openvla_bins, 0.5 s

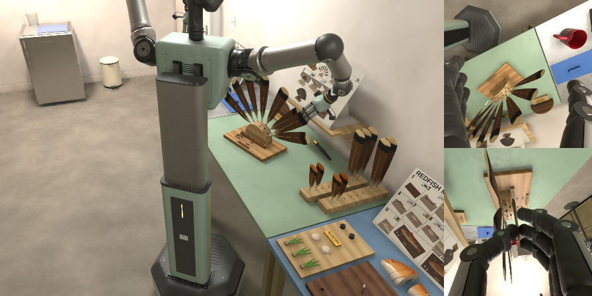R 408 -156 1706, -47 45 76, -74 27 -62, 0, tips 0 -8 145, 23 8 146, 0 8 147, -23 8 146. L -168 -593 1932, -1 84 54, 15 -53 83, 126, tips 0 76 145, 23 -74 147, 0 -74 147, -23 -74 147. Base. Camera 1120, 1 -84 -54

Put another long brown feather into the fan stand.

137 148 155 148 120 142 0 128 128 128 128 128 128 128 128 128 128 128 128 128 128 128 128 128 128 255 128 128 128 128 128 128 128 128 128 128 128 128 128 128 128
